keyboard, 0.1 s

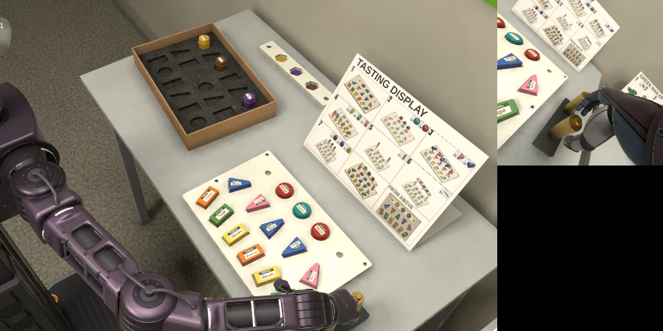R 172 1015 416, 0 100 0, 83 0 55, 44, tips 13 11 105, 20 68 106, 5 68 105, -9 34 55, -18 33 50. Base. Camera 1119, 0 78 62, 100 0 0

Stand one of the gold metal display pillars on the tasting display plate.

> f5 x6 index 0 1 0
